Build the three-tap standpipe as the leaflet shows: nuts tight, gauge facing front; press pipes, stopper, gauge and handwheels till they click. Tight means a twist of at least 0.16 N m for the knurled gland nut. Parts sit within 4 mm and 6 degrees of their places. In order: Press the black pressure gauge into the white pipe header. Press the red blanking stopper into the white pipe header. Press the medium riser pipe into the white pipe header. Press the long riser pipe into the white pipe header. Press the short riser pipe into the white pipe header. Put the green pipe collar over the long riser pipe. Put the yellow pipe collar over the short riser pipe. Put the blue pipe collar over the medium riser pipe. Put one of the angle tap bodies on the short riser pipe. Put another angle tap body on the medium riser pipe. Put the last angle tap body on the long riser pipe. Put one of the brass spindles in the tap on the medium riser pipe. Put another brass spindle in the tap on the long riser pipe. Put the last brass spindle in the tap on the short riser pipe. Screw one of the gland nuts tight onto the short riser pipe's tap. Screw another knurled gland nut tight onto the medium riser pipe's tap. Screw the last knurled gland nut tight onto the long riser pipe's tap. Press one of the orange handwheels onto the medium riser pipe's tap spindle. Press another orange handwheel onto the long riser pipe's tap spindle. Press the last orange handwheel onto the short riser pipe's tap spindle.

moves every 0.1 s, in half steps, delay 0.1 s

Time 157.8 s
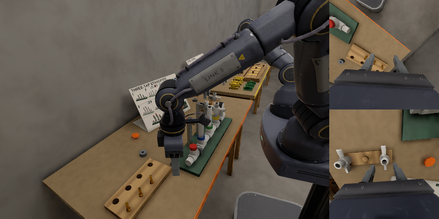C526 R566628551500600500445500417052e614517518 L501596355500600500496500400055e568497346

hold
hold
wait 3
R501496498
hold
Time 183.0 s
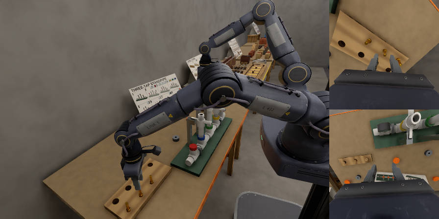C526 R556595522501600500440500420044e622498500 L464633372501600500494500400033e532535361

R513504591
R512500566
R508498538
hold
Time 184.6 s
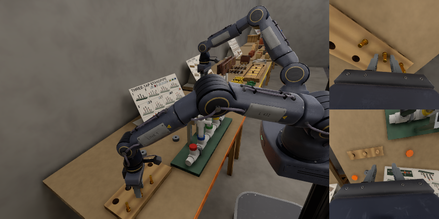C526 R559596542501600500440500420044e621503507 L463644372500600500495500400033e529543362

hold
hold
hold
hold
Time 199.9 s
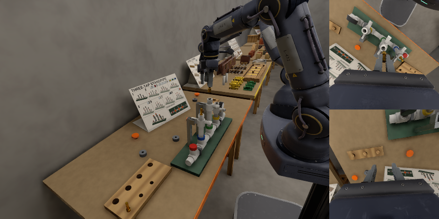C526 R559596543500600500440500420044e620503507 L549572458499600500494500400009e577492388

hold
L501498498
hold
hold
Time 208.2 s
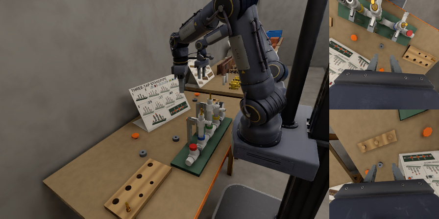C526 R560596572501600500427500432044e614503526 L516575457501600500474500403034e549488392

L456500423
L447504412
L441510407
L439514406
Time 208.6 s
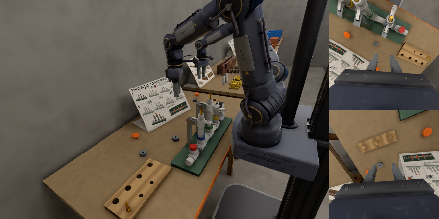C526 R560596572500600500427500432044e614503526 L507575444501600500474500403034e550488385

L440522408
L439530410
L438542423
L438552432
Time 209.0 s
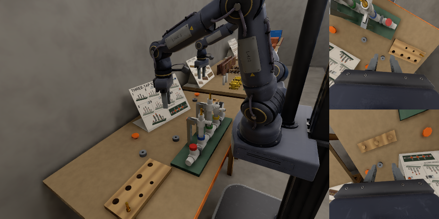C526 R560596572500600500427500432044e614503526 L494580425501600500474501403034e549489380

L438556432
L439556428
L444552424
L450548420
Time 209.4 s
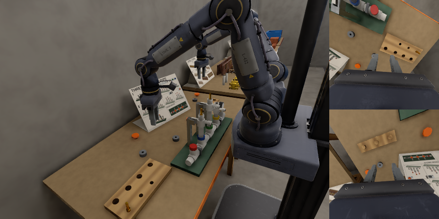C526 R560596572500600500427500432044e614503526 L481591411502600500474500403034e541492382

L455546411
L458546408
L460546409501500503500
L462544410
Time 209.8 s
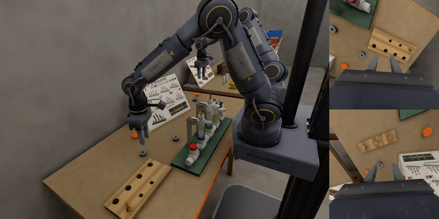C526 R560596572500600500427500432044e614503526 L471601393501600500474500403034e533497381

L462544410499502502500
L463548408499504502500
L462554405499506502500
L465556412500506500500
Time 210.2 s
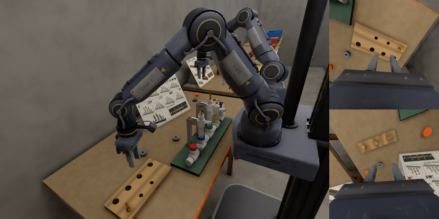C526 R560596572500600500427500432044e614503526 L462611374501600500473500404034e524505377

L468564420500506500500
L474570434
L486566460499502502500
L495556484
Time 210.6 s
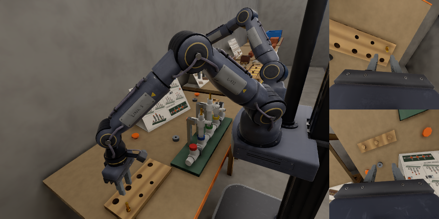C526 R560596572501600500427500432044e614503526 L455625358501600501469501405034e514516370

L501530498
L502510501
hold
hold
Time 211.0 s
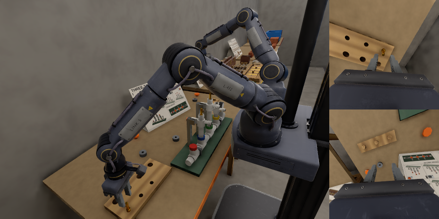C526 R560596572501600500427500432044e614503526 L454633356501600500469500405034e511522369

hold
hold
L504498502
hold
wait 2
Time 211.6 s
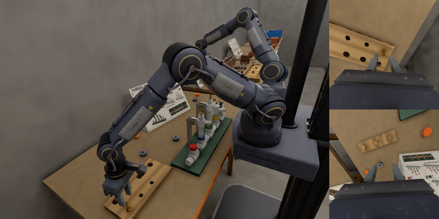C526 R560596572501600500427500432044e614503526 L454633356501600500469500405034e511521369

L501522503
L499548506
L498554504
L500544500
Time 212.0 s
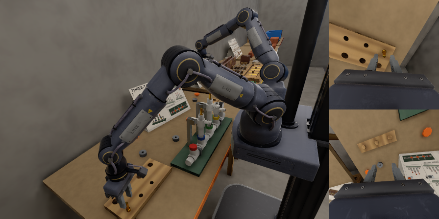C526 R560596572501600500427500432044e614503526 L454637357501600500469500405034e509524369

L503524499
hold
L502498501
L502498501501500503466
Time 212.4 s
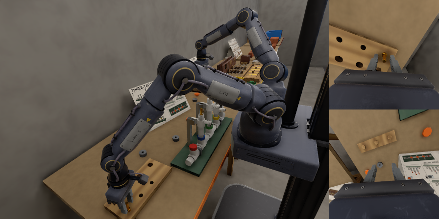C526 R560596572501600500427500432044e614503526 L454644357501600500469500405034e507528369

hold
L503498499500500500500
hold
hold
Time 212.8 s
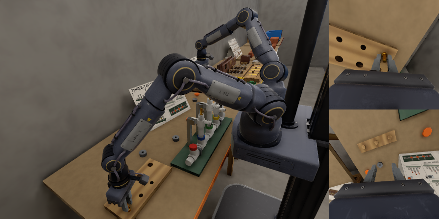C526 R560596572501600500427500432044e614503526 L454643357500600500469500405011e507528369

hold
hold
hold
L502470501
L504442506
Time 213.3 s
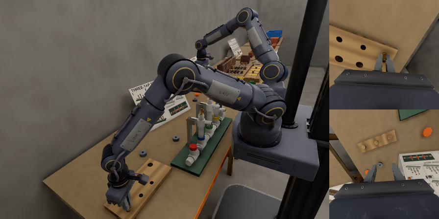C526 R560596572501600500427500432044e614503526 L454643357500600500469500405009e507528369

L512414521500502500500
L525408539500506500500
L537414561500508500500
L547428577500510500500
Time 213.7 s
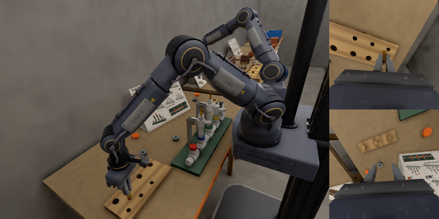C526 R560596572501600500427500432044e614503526 L457627362500600500466500406009e513517371

L553440584500512500500
L553442586501510498500
L553446588501508498500
L553450593500508500500
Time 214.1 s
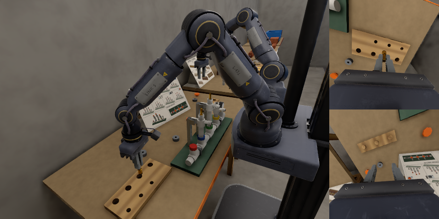C526 R560596572501600500427500432044e614503526 L467614380500600500460500408009e525504377

L553454593500506500500
L552456594
L550456598501502498500
L551458601
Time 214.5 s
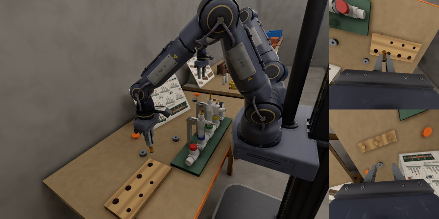C526 R560596572501600500427500432044e614503526 L478605399500600500457500410009e534496381

L549460600
L548464597
L551462596
L558460595
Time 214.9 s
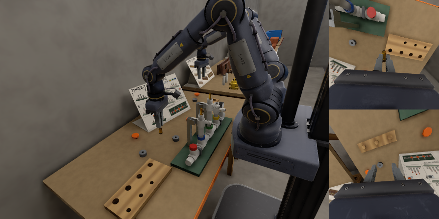C526 R560596572501600500427500432044e614503526 L488597420500600500456500410009e540492384

L565462585
L572464584
L576468582500502500500
L580468582500504500500
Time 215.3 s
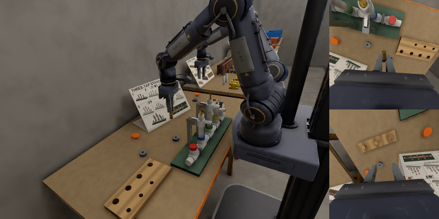C526 R560596572501600500427500432044e614503526 L501590438500600500456500410009e545490387

L582468578
L583466572503504499500
L587468567503506499500
L594472564501506498500
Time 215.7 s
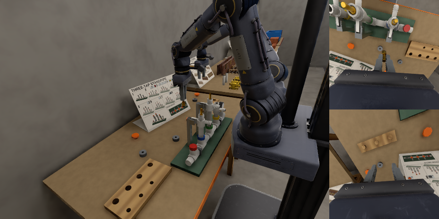C526 R560596572501600500427500432044e614503526 L518583453500600500454500411009e549488391

L599474562500506500500
L600478556500506500500
L602482555500506500500
L599490553501506498500
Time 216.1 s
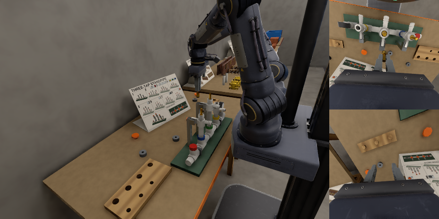C526 R560596572501600500427500432044e614503526 L538578466499600500450500413009e552487395

L598502555501506498500
L596518554501506498500
L583544545
L564566533500504500500
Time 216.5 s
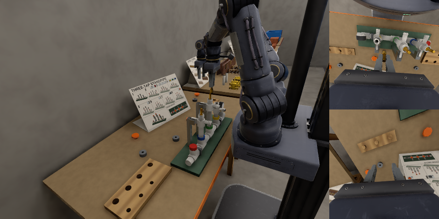C526 R560596572501600500427500432044e614503526 L558580478500600500446500416009e556487405

L538572518
L514558507
L503532499503500499500
hold
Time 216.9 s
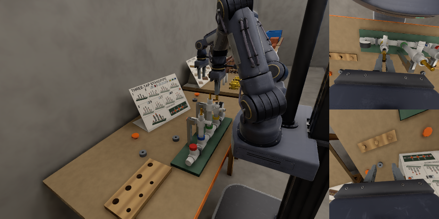C526 R560596572500600500427500432044e614503526 L565594482500600499445499416009e557490417

hold
L499498497
hold
hold
L500500496
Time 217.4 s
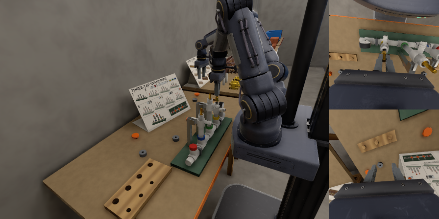C526 R560596572500600500427500432044e614503526 L565594481500600500445500416009e557490418

L498500495
hold
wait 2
L502500496
L502506496
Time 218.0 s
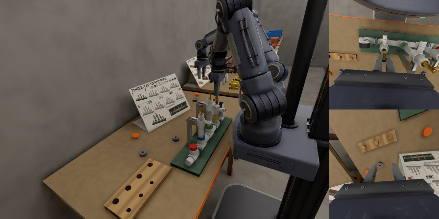C526 R560596572500600500427500432044e614503526 L564594481500600500445500416009e557490418

L502510496
L502510496498500499500
L501508498
L501508498
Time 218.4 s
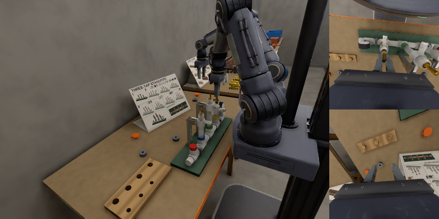C526 R560596572500600500427500432044e614503526 L564596481500600500445500416009e557490419

L501510498
L502510496
L502510496
L502508496
